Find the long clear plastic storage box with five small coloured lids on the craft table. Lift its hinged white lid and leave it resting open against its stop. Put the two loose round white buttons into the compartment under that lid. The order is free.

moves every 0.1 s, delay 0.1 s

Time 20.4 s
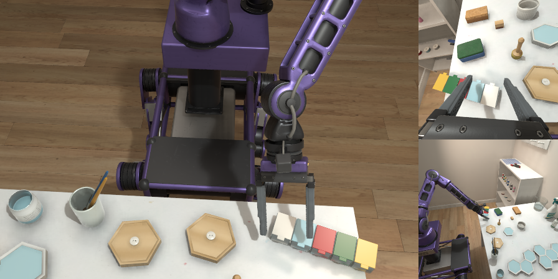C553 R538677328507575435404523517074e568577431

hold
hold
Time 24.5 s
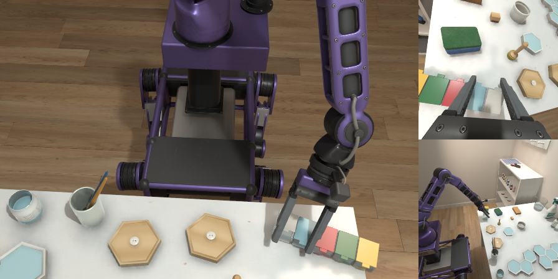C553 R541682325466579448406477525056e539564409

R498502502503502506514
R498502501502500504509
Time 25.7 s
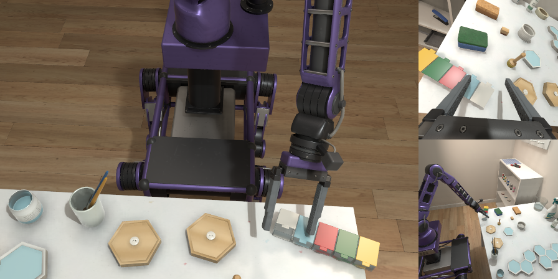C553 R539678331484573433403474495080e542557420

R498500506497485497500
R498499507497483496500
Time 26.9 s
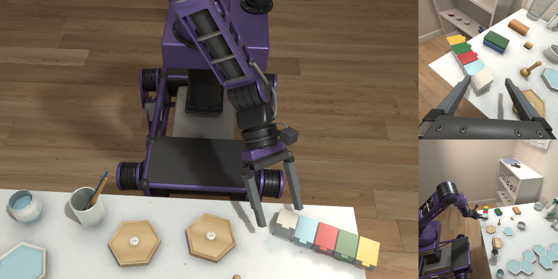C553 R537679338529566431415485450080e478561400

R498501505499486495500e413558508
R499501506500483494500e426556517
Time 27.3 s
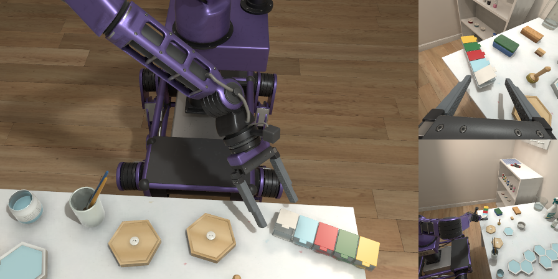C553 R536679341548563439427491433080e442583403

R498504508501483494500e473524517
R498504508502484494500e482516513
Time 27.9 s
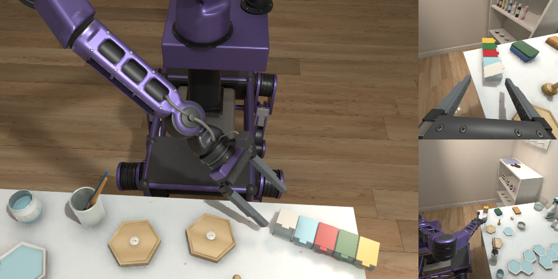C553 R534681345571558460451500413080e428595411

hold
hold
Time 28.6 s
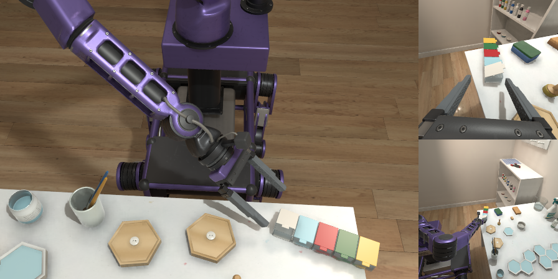C553 R534681345572557461452500412080e428595411

R500500500
hold
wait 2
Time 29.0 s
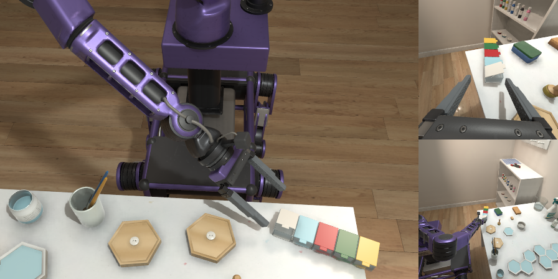C553 R534681345572557461453500412080e428595411

hold
R501499500
hold
R500500500
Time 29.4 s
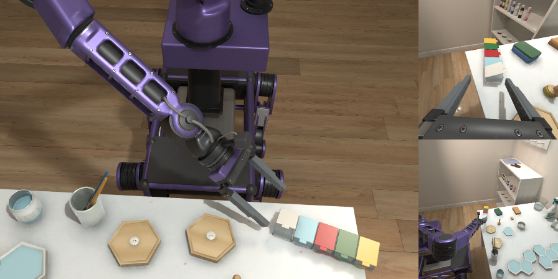C553 R535681345572557461453500412080e428595411

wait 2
R505503500500502500500
R512507500500503500500
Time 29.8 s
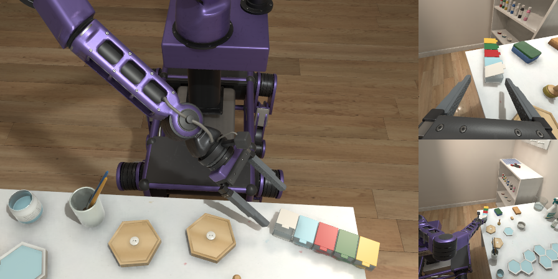C553 R535681345572557461453500412080e428595411

R514506498500502500500
R511502496500501500500e503509492
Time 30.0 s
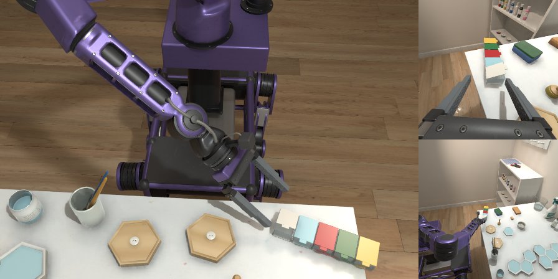C553 R537682345571557460451500413080e429597409

R508498498
R505495501
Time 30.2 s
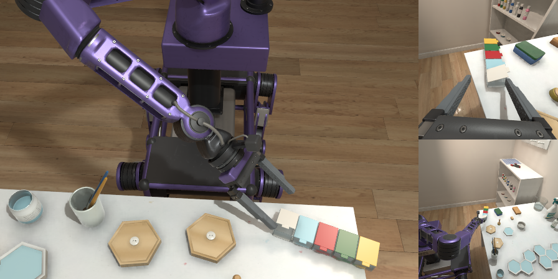C553 R540683344571557459450500413080e429599407

R503491505
R503488509
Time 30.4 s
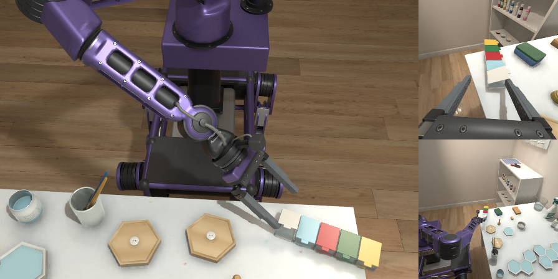C553 R541682345571557459450500413080e430599407

R505488512e495498507
R506490515e493504507
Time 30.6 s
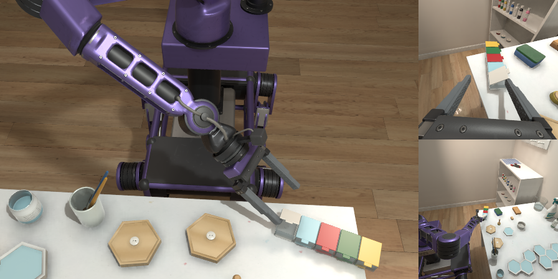C553 R541679346571557459450500413080e430596408

R507493517e492507506
R508495518e492511505
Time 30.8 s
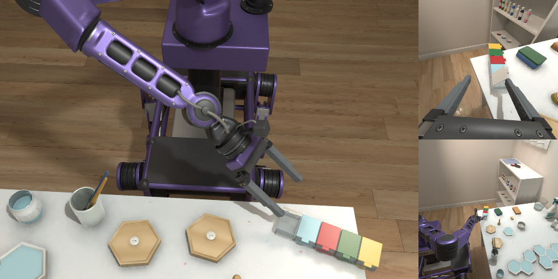C553 R543677350571557459450500413080e428597410

R507492511
R504486501
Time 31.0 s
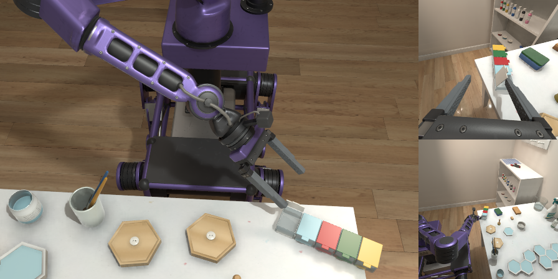C553 R544676354571557459450500413080e427600411

R505488501
R505495507
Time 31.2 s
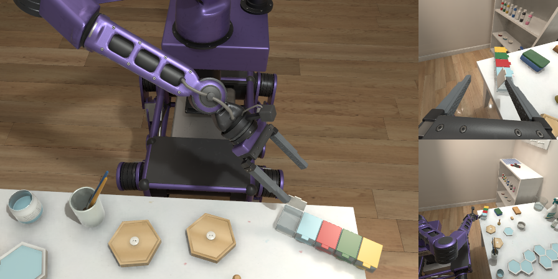C553 R545673354571557459450500413080e427597411

R505500512
R505503513
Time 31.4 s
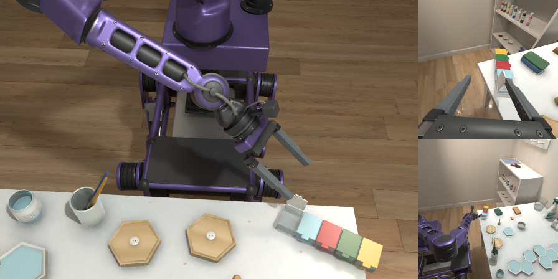C553 R547672355571558459450500413080e428597411

R505504511
R504504509
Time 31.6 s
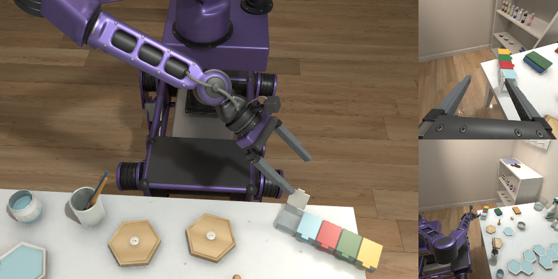C553 R548672358571557459450500413080e426599411

R502504506
hold
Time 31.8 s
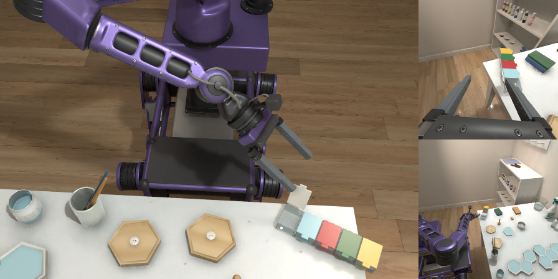C553 R549673360571557459450500413080e426602411

R500501501
hold
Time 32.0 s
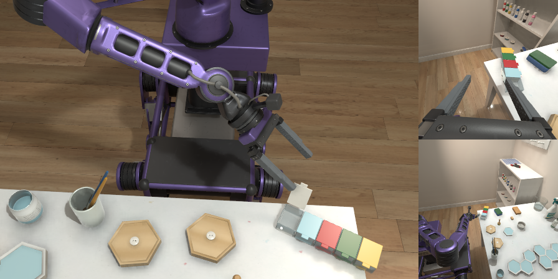C553 R549674361571557459450500413080e426603411

hold
hold
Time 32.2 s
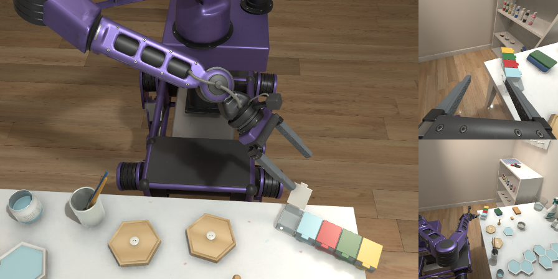C553 R549674361571557459450500413080e426603411

hold
R504496497500505500500
R507493495500510500500
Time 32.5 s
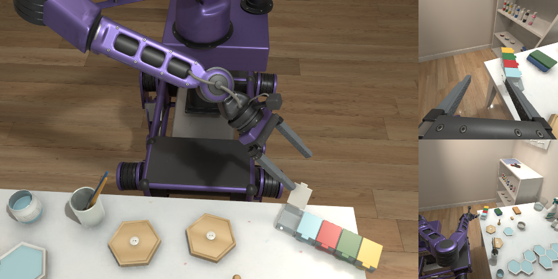C553 R549674361570557458449500414080e426603411

R507497500500507500500
R504502505
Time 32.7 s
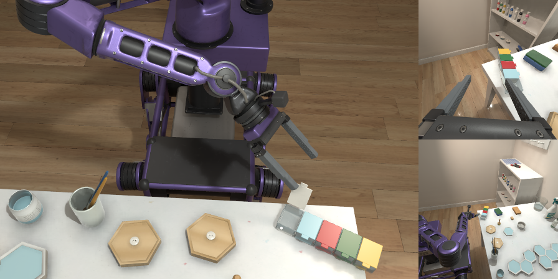C553 R551672360567557453443500418080e426606409

R503502505
R501499502
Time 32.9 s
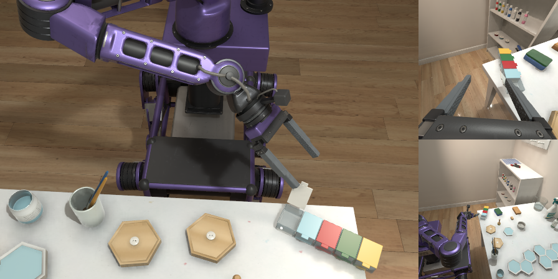C553 R551673361567557453442500418080e426609408

R497490498
R492482495500501500494
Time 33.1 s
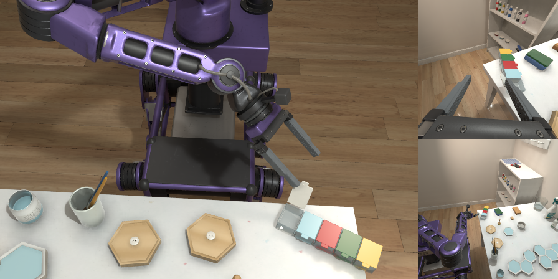C553 R551672361567557453442500418080e426609408

R482482491500505500500e493479517
R471487487501510501486e488486522
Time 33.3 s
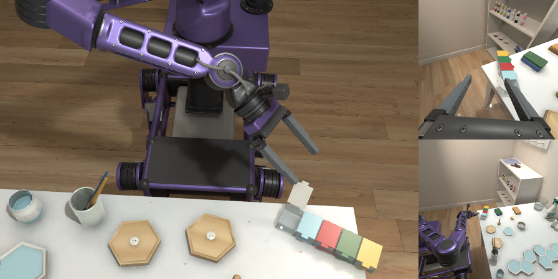C553 R549668360566557452441500419074e426604410

R463495484501514501500
R458501481501516501490
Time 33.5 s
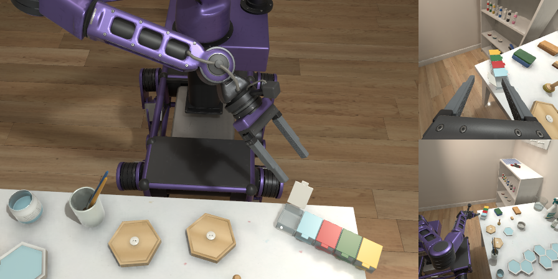C553 R542665357561558446434500425063e423601415

R456506481501517501500
R455508481501518501491
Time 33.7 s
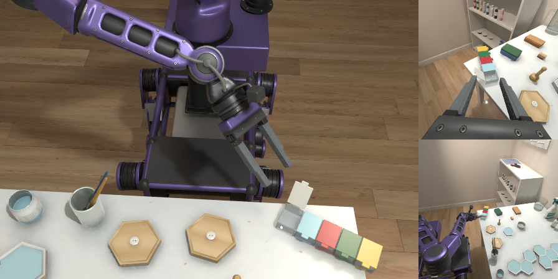C553 R532666353554559440425500434053e420601420

R456511481501518501500
R456514481501518501492e489518514
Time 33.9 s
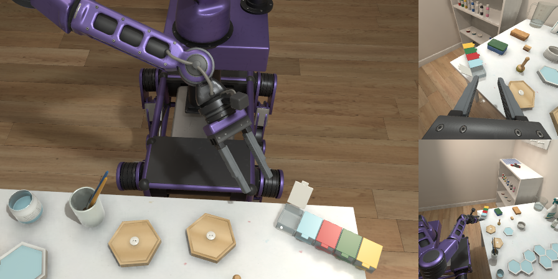C553 R522668348545560433417500445044e417603424

R458517482501517501500e491522511
R462518484501515501497e493520508
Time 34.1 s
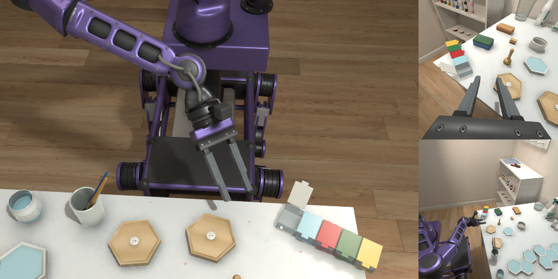C553 R513671344535561429410501456036e415607428

R471516487501512501500e497515503
R480511491501508501500e499511501
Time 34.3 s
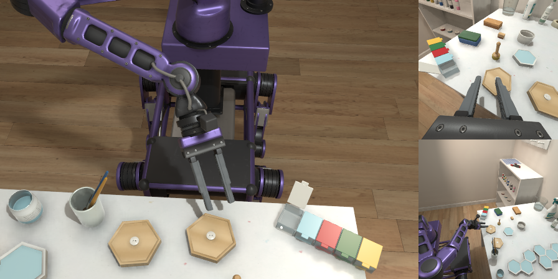C553 R505675341527561426406500466033e413611430

R490506496500505500500e500506500
R495502498e499502501
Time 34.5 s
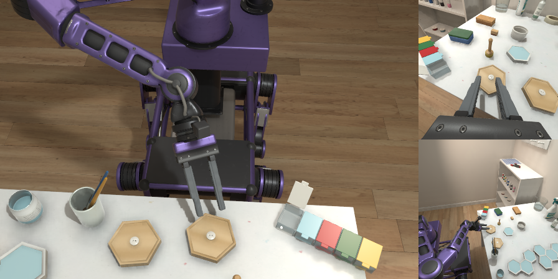C553 R501677339523562425404500470033e413614430

Re500501500
hold
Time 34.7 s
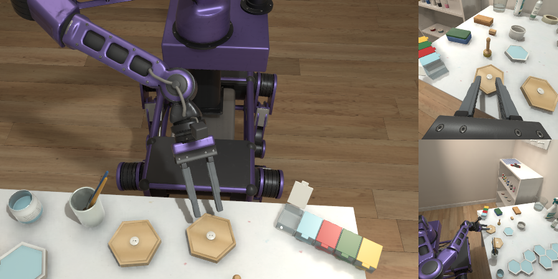C553 R501678339523561424404500472033e413614430

hold
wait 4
R501507493500500500503
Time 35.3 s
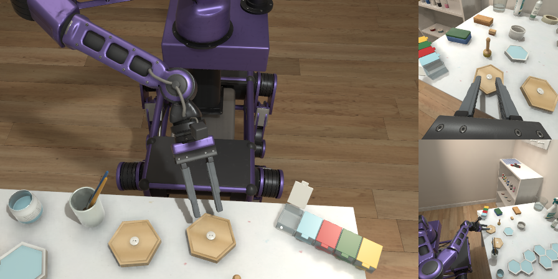C553 R501678339523561424404500472033e413614430

R502513485
R503516482500500500495
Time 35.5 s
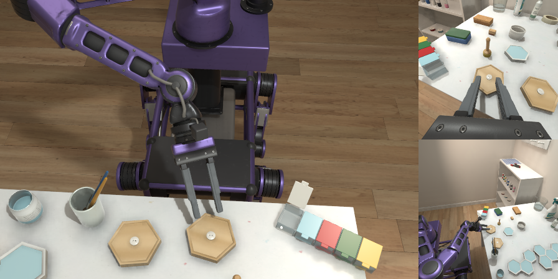C553 R501679338522561424404500472036e413615429

R503515484e505514487
R502512489e503513492
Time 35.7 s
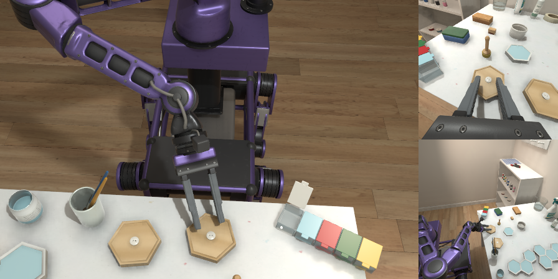C553 R501682334523562424404500472032e414618426

R502508494e502509495
Re502504497
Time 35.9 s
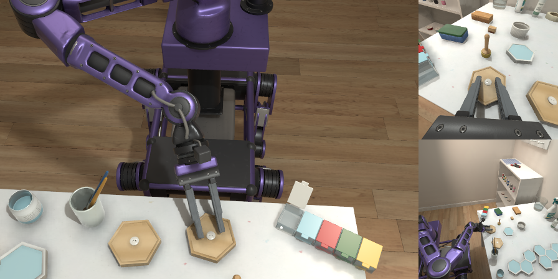C553 R502685331523561424404500472031e415621424

hold
R499500500
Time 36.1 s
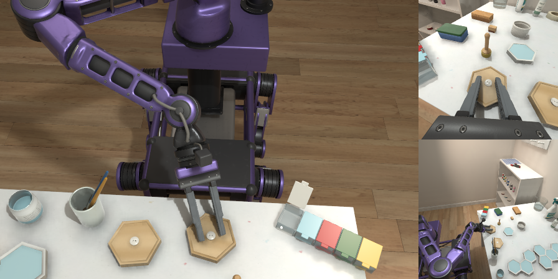C553 R502686331522561424404500472031e416622423

R499500500500500500481
hold
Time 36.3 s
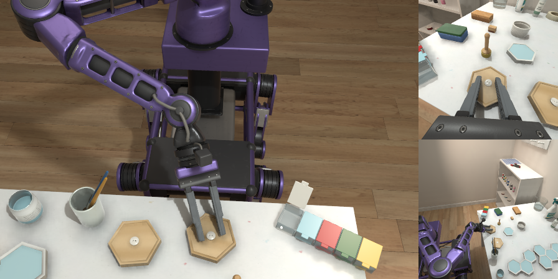C553 R502686331522561424404500472031e416622423

hold
hold
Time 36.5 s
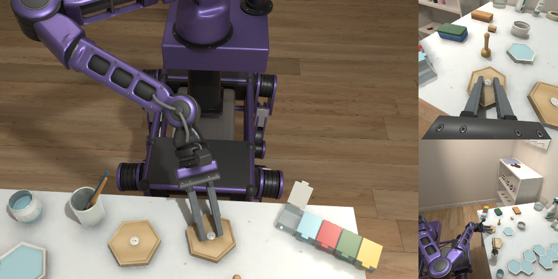C553 R502686331522561424404500472018e416622423

hold
R500500500500500500493
R500500500500500500504
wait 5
Re502486496
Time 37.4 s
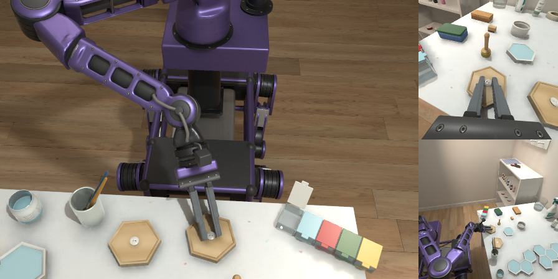C553 R502686331522561424404500472017e416622423

Re506478492
R501499500e505478493
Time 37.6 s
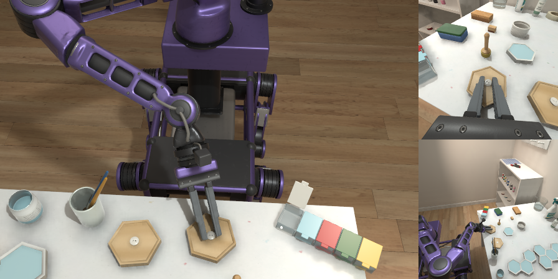C553 R502686331522561424404500472017e416619423

R505490502502497500500e503479498
R510479504503493501500e505470500
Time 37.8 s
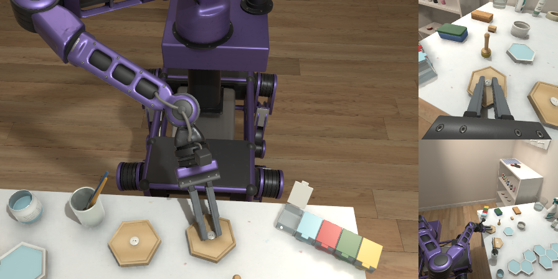C553 R503685331523562425404500471017e417615421

R516473506504489502500e509454500
R521473508505485502500e516443499
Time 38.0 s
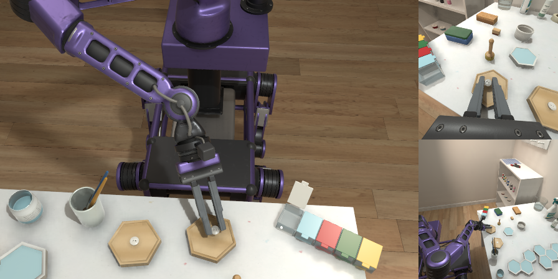C553 R505680332527564428406500465017e418609421

R523479509505483502500e522442497
R523487510505483502500
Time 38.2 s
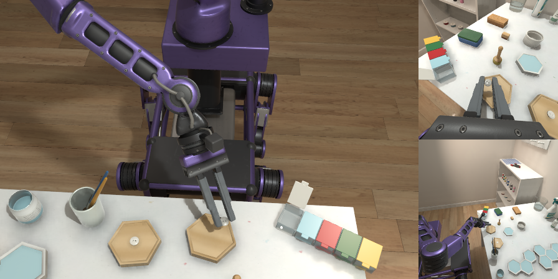C553 R510674334534567434411500454017e421596421

R523493510505483503500
R524496510505483503500
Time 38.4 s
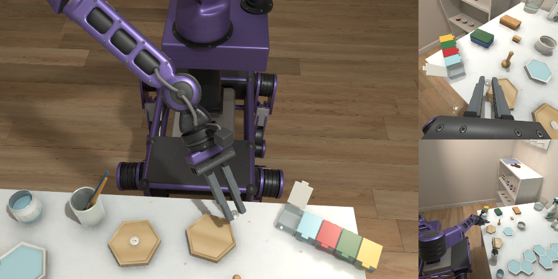C553 R515672336541570441418500443017e427585420

R524499510505484504500
R523501510504484504500
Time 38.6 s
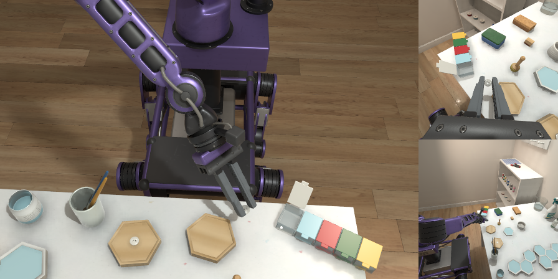C553 R521671338546573450426500433017e436573417

R523501508504483504500
R523502508503484504500
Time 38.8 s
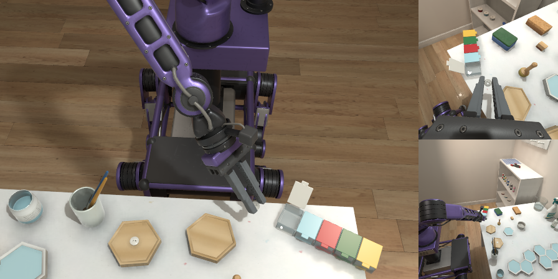C553 R526672341550576458435500424017e450562414

R525505507503485505500
R525512505503486504500
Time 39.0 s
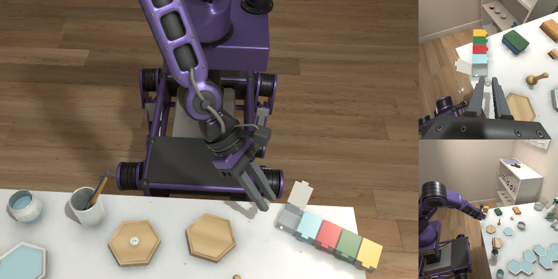C553 R531672342552578465444500417017e467554412

R522515501502491503500
R514516497
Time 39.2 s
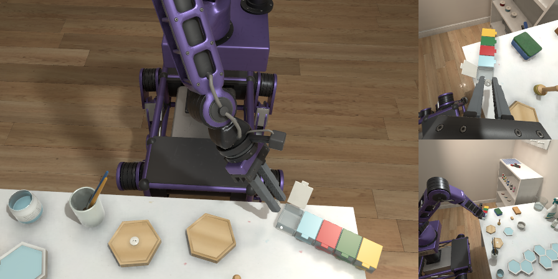C553 R537675343552581472453500412017e476554408

R508510497
R504504499
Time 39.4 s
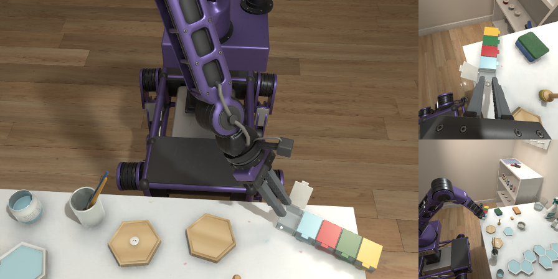C553 R539679342552581473454500411017e478556405

hold
R500501499
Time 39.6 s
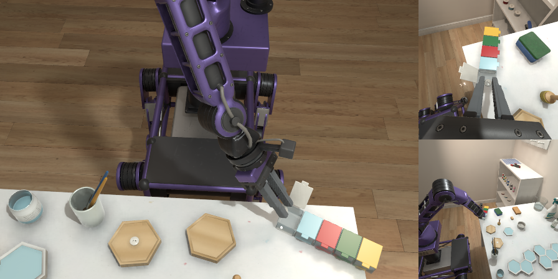C553 R540679342552581473454500411017e478557404

hold
hold
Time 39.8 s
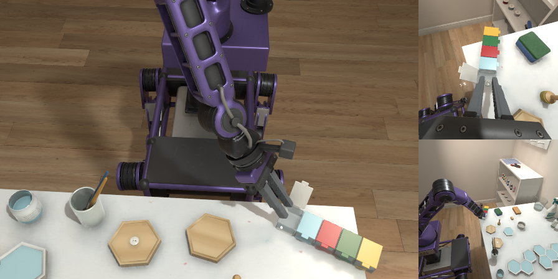C553 R540679342552581473454500411017e477557404

hold
R505503499
R510507498500501500500
